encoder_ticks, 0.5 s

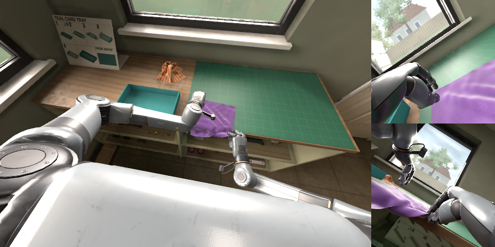R joints 7 63 -74 105 -83 -64 143, 428 -172 819, 76 16 -64, 64 0 77, 0, tips 15 39 125, 24 51 125, 6 52 126, -13 48 121. L joints 50 39 -88 100 -14 -66 111, 585 1 857, 42 -10 -90, -91 -1 -42, 10, tips 17 -33 124, 25 -59 124, 6 -60 124, -14 -60 121. Torso joints 679. Base. Head 10 60. Camera 116 11 1417, 49 9 -87, 17 -98 0
2124,2769,1207,3246,1099,1318,3671,0,15,39,125,24,51,125,6,52,126,-13,48,121,2621,2494,1043,3189,1889,1295,3307,10,17,-33,124,25,-59,124,6,-60,124,-14,-60,121,679,0,0,2048,2162,2731

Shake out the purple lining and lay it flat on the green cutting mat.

2124,2768,1207,3245,1099,1318,3672,0,18,58,119,23,43,122,6,44,123,-13,48,121,2641,2436,1048,3044,1940,1390,3300,10,17,-33,124,25,-59,125,6,-60,125,-14,-60,121,679,0,0,2048,2160,2730
